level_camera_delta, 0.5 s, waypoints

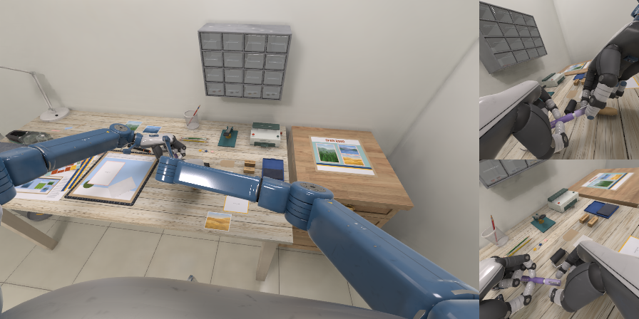R -259 669 608, -56 68 47, 82 37 43, 12, tips 21 43 176, 22 91 178, 9 61 105, -14 57 93, -30 56 85. L -297 686 680, 43 90 -10, -79 32 -52, 0, tips 25 -52 154, 26 -80 156, 9 -63 89, -14 -61 79, -32 -59 72. Camera 1496, 0 71 71, 100 0 0

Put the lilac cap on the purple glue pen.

R502499500500497500491t500506500i500495500m500500500r500500499l501500499 L500500500500500501500t501490495i502510495m500501500r500500500l501500500
